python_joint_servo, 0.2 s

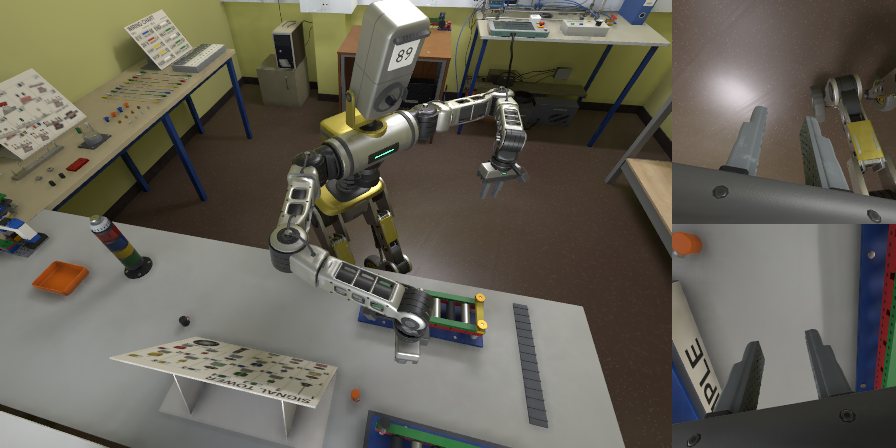R joints 96 43 -98 74 -85 87 163, 539 -281 902, 0 0 -100, -73 68 0, 37. L joints 93 79 -86 130 -85 95 27, 321 300 926, 0 0 -100, -41 -91 0, 30. Torso joints 347. Base. Camera 697 -543 1665, -57 35 -74, 56 83 -4
right.servo_j([1.672, 0.746, -1.706, 1.288, -1.485, 1.527, 2.852])
right.gripper.move(0.037)
left.servo_j([1.630, 1.380, -1.496, 2.272, -1.479, 1.666, 0.476])
left.gripper.move(0.030)
torso.move(0.347)
base.move(0.000, 0.000, 0.000)

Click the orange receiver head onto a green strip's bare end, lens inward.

right.servo_j([1.665, 0.839, -1.705, 1.224, -1.493, 1.530, 2.842])
right.gripper.move(0.040)
